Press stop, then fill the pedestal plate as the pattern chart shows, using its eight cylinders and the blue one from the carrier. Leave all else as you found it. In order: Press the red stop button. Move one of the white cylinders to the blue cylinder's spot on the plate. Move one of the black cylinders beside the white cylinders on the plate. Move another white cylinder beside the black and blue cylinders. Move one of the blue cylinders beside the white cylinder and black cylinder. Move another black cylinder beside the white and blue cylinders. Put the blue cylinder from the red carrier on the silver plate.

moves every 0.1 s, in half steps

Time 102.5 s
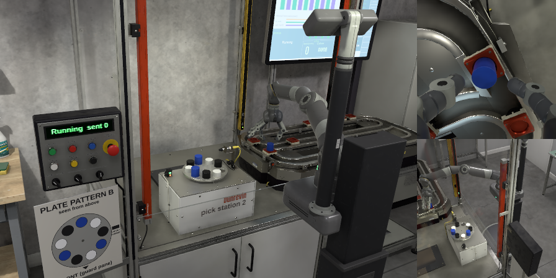C522 R596707777500600500400500508056t500460676i530625656m500538678r470625657e623630683

hold
hold
R500500500
R500504500
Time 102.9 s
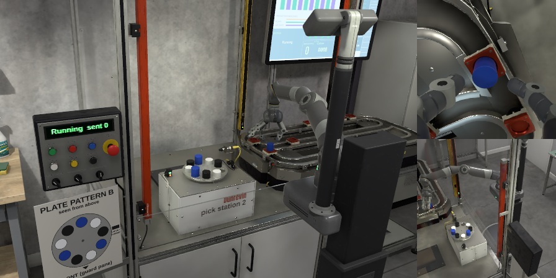C522 R596708778500600500400500508056t500460676i530625656m500538678r470625657e623630683

R500508500
R502514501
R501518503
R501520503
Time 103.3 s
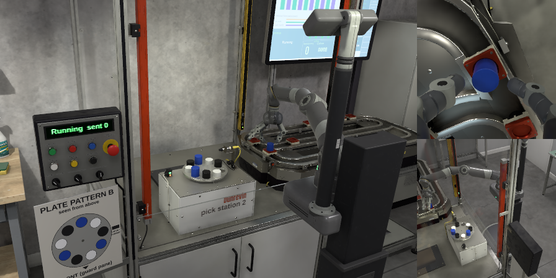C522 R596711778500600500400500508056t500460676i530625656m500538678r470625657e624632683

R503522503
R503522503
R503520503
R501518503
